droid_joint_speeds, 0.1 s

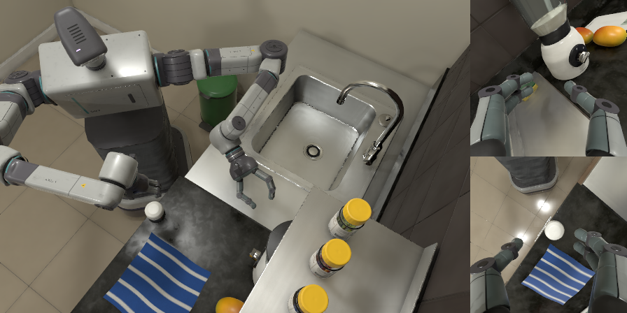R joints 131 9 -101 74 -57 93 160, 526 74 182, -14 2 -99, 13 99 0, 81, tips 0 -50 145, 12 48 147, -12 49 147. L joints 144 94 -118 133 -148 67 -53, 616 440 163, 87 34 -35, 12 -85 -51, 49, tips 0 34 145, 12 -33 146, -12 -32 146. Torso joints 130. Camera 984 255 1192, -46 12 -88, 21 98 2

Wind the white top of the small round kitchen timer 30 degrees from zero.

done
